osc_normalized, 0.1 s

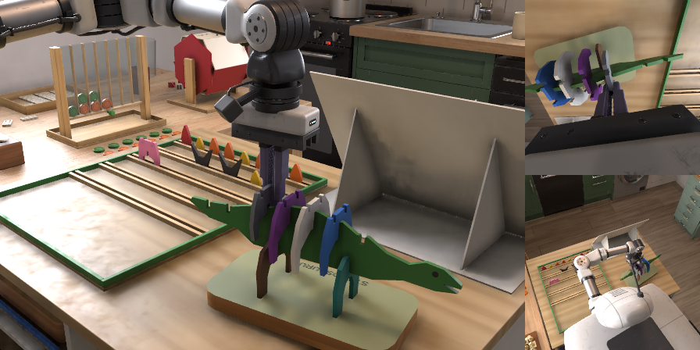R 564 -390 161, 0 1 -100, -10 100 1, 5. Base. Camera -56 -838 487, 74 56 -37, 60 -80 0

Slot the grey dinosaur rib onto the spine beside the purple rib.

[0.001, 0.001, -0.016, 0.000, 0.000, 0.000, 1.00, 0.000, 0.000, 0.000]
